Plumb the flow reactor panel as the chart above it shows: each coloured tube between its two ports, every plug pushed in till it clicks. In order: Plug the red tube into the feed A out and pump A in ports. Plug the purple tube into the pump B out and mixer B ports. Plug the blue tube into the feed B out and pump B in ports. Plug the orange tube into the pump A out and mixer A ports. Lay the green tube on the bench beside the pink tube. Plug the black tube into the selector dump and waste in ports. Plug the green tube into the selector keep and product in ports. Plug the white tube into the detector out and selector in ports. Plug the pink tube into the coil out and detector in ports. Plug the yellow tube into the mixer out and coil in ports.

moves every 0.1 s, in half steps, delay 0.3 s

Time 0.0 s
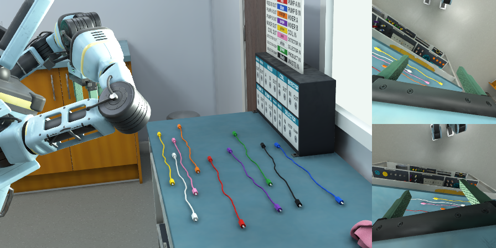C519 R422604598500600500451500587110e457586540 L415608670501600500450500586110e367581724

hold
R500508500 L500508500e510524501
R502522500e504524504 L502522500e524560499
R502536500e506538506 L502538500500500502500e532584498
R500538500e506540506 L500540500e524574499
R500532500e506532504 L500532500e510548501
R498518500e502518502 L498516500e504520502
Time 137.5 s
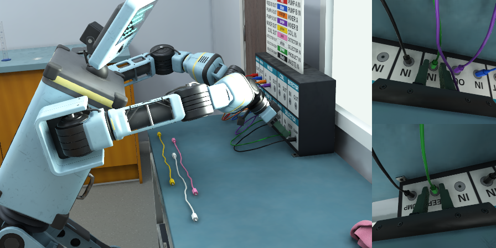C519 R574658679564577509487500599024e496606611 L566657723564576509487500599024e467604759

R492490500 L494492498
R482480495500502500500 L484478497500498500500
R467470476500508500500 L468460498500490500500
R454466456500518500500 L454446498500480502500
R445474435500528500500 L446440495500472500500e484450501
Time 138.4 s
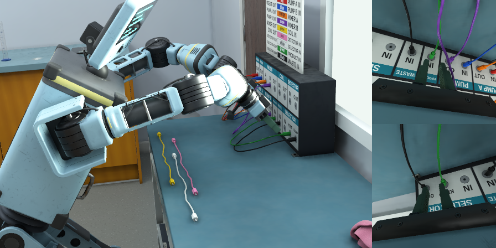C519 R563651669564576501499500600024e496597601 L557646722563576517474500596024e464596761

R435504412500540502500 L426506464502460500500
R437504413498540500500 L424514458502460502500
R437504411498540500500 L424516456500460502500
R435504410500538502500 L422518458500462502500
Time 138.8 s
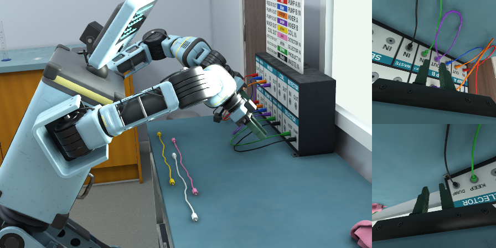C519 R549650651562576483527499596024e494590589 L543639718555576533448501585024e463588758

R433504412500538502500e486486455 L422518458500462500500e521492451
R432504414500540502500e486486457 L422516456500462500500e517488447
R433504412500540500500e486492453 L422516456500462502500e511476441
R435504412498540500500e485496451 L424514456500460502500e513480439
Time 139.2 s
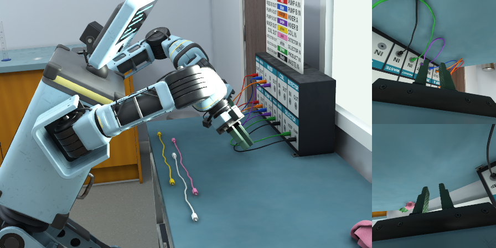C519 R535651631555576466554499584024e492587579 L526643709543577548425500566024e467586749

R433504412498540502500e483498449 L422516456502460502500e509480436
R432504414500538502500e481500445 L422516456500462502500e503478436
R430502414500540500500e477502441 L422516454500462500500e507488444
R430502414500540502500e475504441 L422514454500462500500e509502450
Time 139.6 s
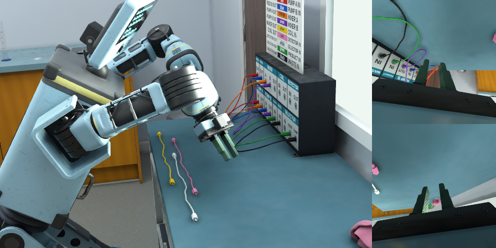C519 R520652613543576451576499565024e489584568 L509646699527577558409501542024e470582737

R430504414498540502500e469506436 L422516456500462502500e510508454
R432504418498538500500e467510436 L424516456500462502500
R438504425500534500500e463510438 L430514458500466500500
R453502443500526502500e470512452 L450510467500474500500
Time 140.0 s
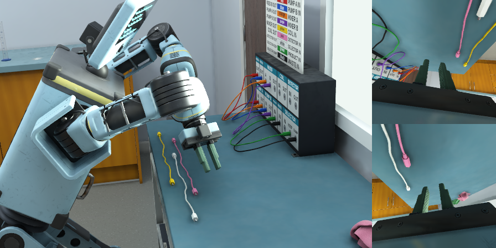C519 R505653594527577442591499541024e484585555 L492650689509577564401500514024e472580724

R470502466500518502500e482510471 L469506480498484502500
R487500485 L484504491498492502500
hold
hold
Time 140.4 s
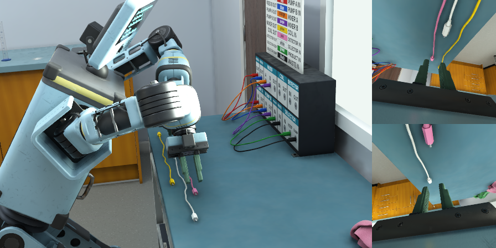C519 R491653579512577437598499518024e477587542 L477652680493576564401500489024e473581716

hold
B500497500
B500490500
B500483500
B500477500
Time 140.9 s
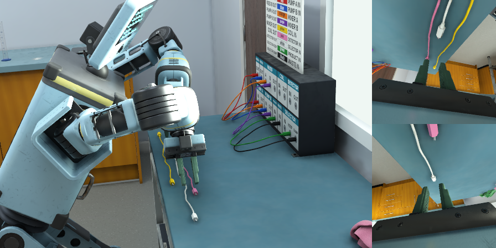C519 R490653577509577437599500514024e475587540 L475653679491577563401500486024e473582715

R500502496 B500476500
B499480500
B499489500
hold
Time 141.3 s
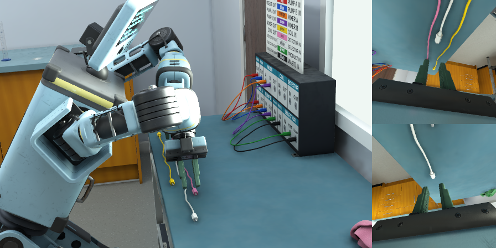C519 R491653570509577436599500514024e476587534 L476653673491577563401499486024e474582709

hold
hold
hold
hold
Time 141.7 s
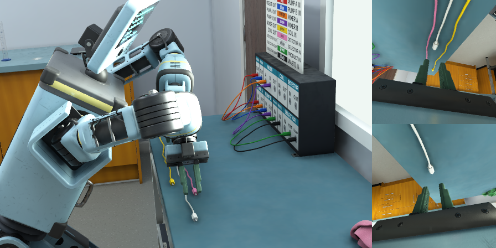C519 R491654564509577437599500514024e477588527 L476653667491577563401500486024e475582703

hold
hold
R500514496 L500516506500500500496
R501532488 L497532510
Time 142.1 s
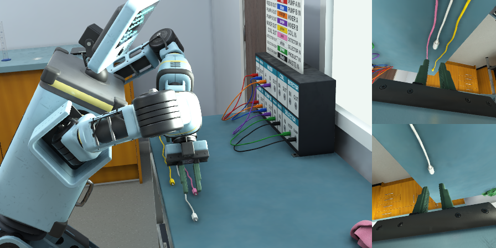C519 R491654565509577437599500514024e477587528 L477653667491577563401499486024e475582703

R501548484 L497546516
R501554484 L497556518
R499548488 L497550512
R500536494 L498536504500500498500
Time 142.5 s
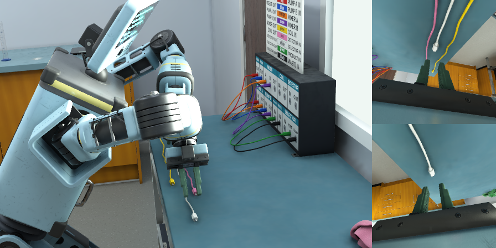C519 R491657564509577436599500514024e477590527 L476656668491577563401499486020e476584704

R500524498 L498524502
R500516500 L500516500
R500508500 L500508500
Re500494502
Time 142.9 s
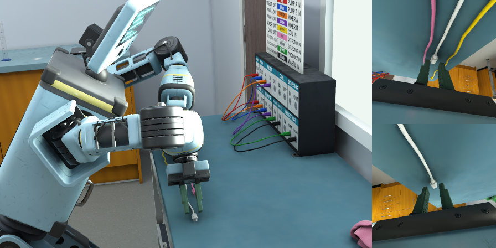C519 R491667561509577436599500514024e479596526 L476667671491577564401500486020e478589704

hold
hold
hold
R500500500500502500476 L500500500500500500480
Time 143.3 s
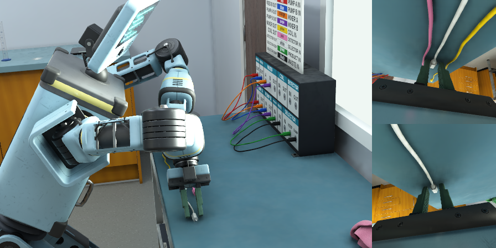C519 R491669561509577436599500514024e479596526 L476669671491577563401500486020e478591704

hold
R500500500500500500500
hold
hold
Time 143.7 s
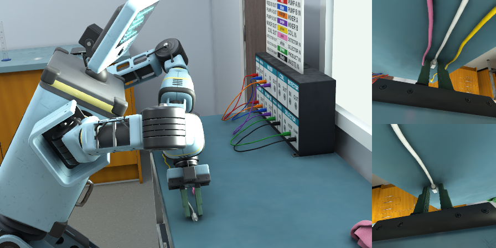C519 R491669561508577436599500513015e479596527 L476669671491577563401500486014e478590704

hold
hold
R500500502
hold
R500500502
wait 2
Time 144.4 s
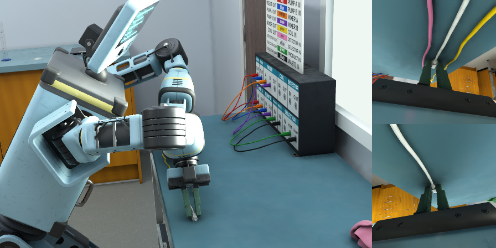C519 R491669561508577436599500513013e479596527 L476669671491577563401500486013e478591704

R506488502 L502488498
R514472505500498500500 L502472496500502500500
R525448513500490500500 L502448492500510500500e486464497
R537428522500480500500 L505430486500520502500e480454495
R540418530498470500500 L515420485500530500500
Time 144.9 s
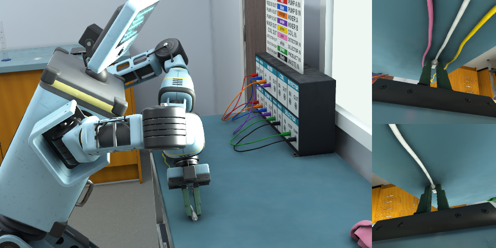C519 R492668561508577436599500513013e479595527 L476668671491577564401500486013e478590704

R538418536498464500500 L526420491500536500500
R534428546500464500500e493458520 L544430502500536500500
R529440554500464500500e499460526 L559440513500536500500
R527450559500462500500e502468530 L573450522500538500500
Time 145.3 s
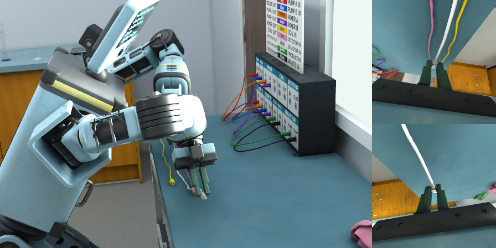C519 R499654566518577438596500528013e477588528 L478654668500577564400500501013e474581704

R527456563500462500500e504472530 L579458526500538500500
R531462566500462500500 L583468528502538500500
R536468568500462500500 L585478526500538500500
R548476573500462500500 L589490529500538500500
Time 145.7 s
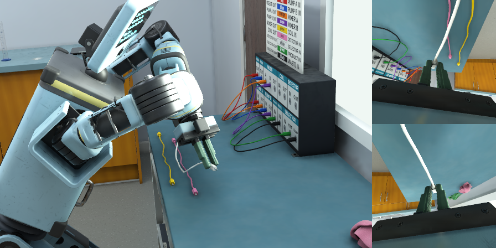C519 R506640577534577446584500554013e477580534 L490640671518577561404500529013e471575710

R556480575500464500500 L591498529500538500500e496510540
R560484577500464500500 L593502529500538500500e494510542
R562484577500462500500 L591504529500538498500e498518540
R562484577502462500500e526520529 L589506527498538498500e498520540
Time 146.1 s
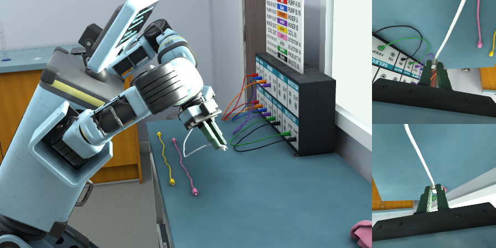C519 R514632592548577458565500576013e479576541 L509634677535577554416499555013e470576720

R562484579502462500500e528526530 L589508527498538500500
R560486577500462498500 L585520524500538500500
R560486577500462498500 L579532522498538500500
R560484579500462500500 L573542520498538500500
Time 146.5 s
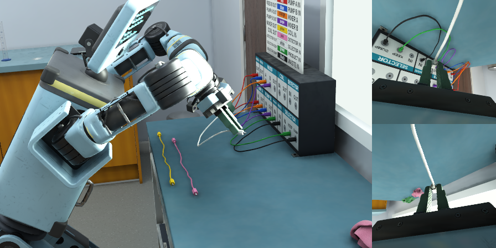C519 R528628609558577473541501591013e484577550 L529634683549577542435500576013e469579728

R560484577502462500500 L567552520498538500500
R558486575502464500500 L561562515498538500500
R552488569500466500500 L555560513498534500500
R537490550500474498500 L540546510500526500500
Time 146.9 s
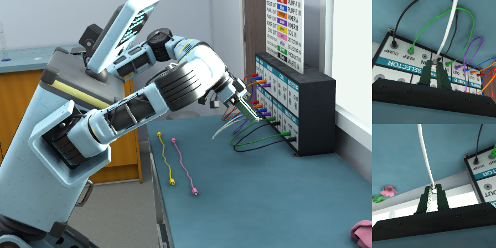C519 R541625627563577491514501599013e489580558 L547640689558577526459499591013e470587735

R522494531502484498500 L524530505500516498500
R511496513 L510516499498508500500
hold
R500502500
